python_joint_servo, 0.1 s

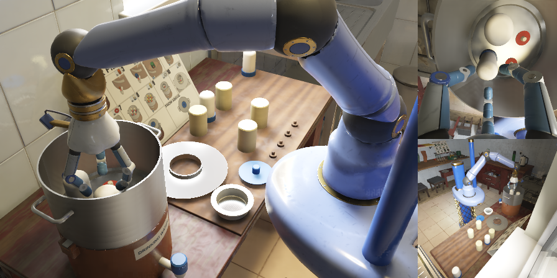R joints -84 40 -51 84 35 72 122, 372 414 282, -3 4 -100, -7 -100 -4, 51, tips 0 -34 147, 31 15 147, -27 18 146. Torso joints 585. Base. Camera -144 671 805, 54 -57 -62, -73 -68 -1
arm.servo_j([-1.461, 0.703, -0.888, 1.457, 0.616, 1.255, 2.135])
arm.gripper.move(0.051)
arm.move_thumb(0.000, -0.034, 0.147)
arm.move_index(0.031, 0.015, 0.147)
arm.move_middle(-0.027, 0.018, 0.146)
torso.move(0.585)
base.move(0.000, 0.000, 0.000)

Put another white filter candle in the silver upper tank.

arm.servo_j([-1.460, 0.678, -0.922, 1.370, 0.563, 1.357, 2.081])
arm.gripper.move(0.052)
arm.move_index(0.030, 0.017, 0.147)
arm.move_middle(-0.028, 0.018, 0.146)
